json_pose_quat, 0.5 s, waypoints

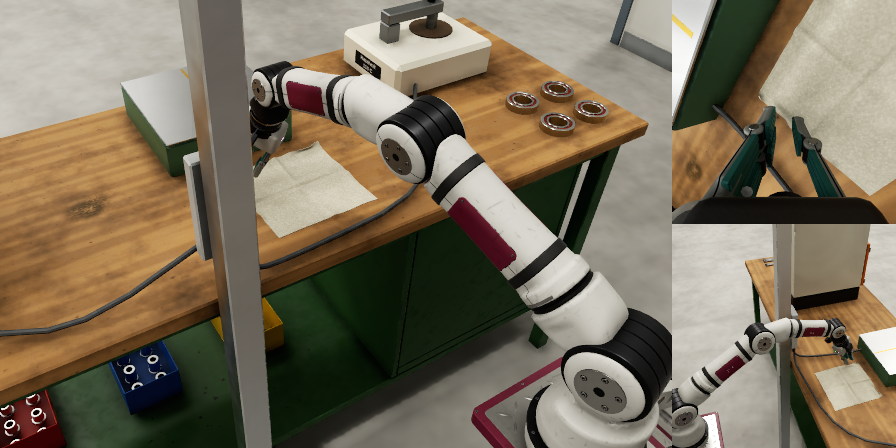R 438 -774 971, 7 -38 -92, -58 74 -35, 20. Camera 891 238 1775, -41 -63 -66, -85 53 3
{"arm": {"position": [0.438, -0.774, 0.971], "rotation": [0.026, 0.303, -0.932, 0.195], "gripper": 0.020}}

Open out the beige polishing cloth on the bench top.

{"arm": {"position": [0.421, -0.643, 0.968], "rotation": [0.002, 0.070, -0.996, 0.047]}}
